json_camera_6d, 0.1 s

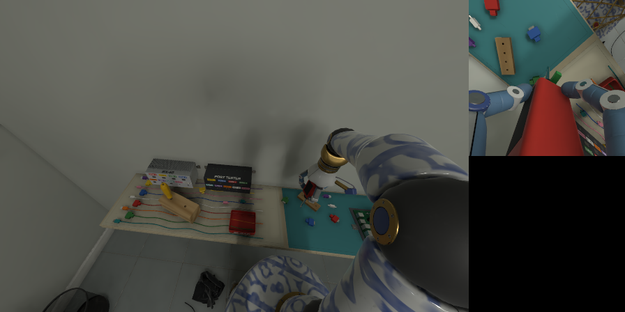R 292 136 597, 1 69 72, -99 13 -11, 40, tips 0 -26 144, 25 13 145, -27 12 145. Base. Head 25 45. Camera 753, 0 -71 -71
{"arm": {"position": [0.292, 0.136, 0.597], "rotation": [0.170, 0.710, -0.683, -0.985, 0.127, -0.114], "gripper": 0.040, "thumb": [0.000, -0.026, 0.144], "index": [0.025, 0.013, 0.145], "middle": [-0.027, 0.012, 0.145]}, "base": [0.000, 0.000, 0.000], "head": [0.438, 0.787]}

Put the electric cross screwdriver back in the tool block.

{"arm": {"position": [0.237, 0.134, 0.599], "rotation": [0.264, 0.696, -0.667, -0.965, 0.187, -0.186], "gripper": 0.025, "thumb": [0.000, 0.001, 0.130], "index": [-0.010, -0.006, 0.121], "middle": [0.009, -0.006, 0.122]}, "base": [0.000, 0.000, 0.000], "head": [0.438, 0.787]}
